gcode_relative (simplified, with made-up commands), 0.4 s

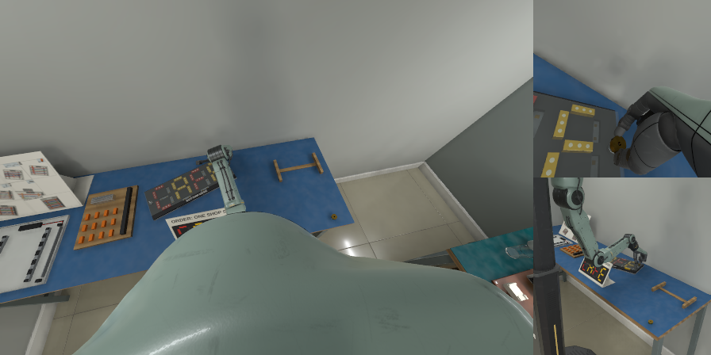R 713 53 54, 1 0 -100, 98 -18 1, 7, tips 11 39 149, 28 75 150, 8 54 84, -14 50 75. Base. Camera 95 -18 863, 50 -14 -86, -26 -96 0

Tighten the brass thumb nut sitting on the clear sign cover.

G91 G1 X0.0 Y0.0 Z0.0 A0.0 B0.0 C0.0 S9.4
M100 (thumb) 1.0 -10.8 1.3
M100 (index) -5.0 10.8 1.2
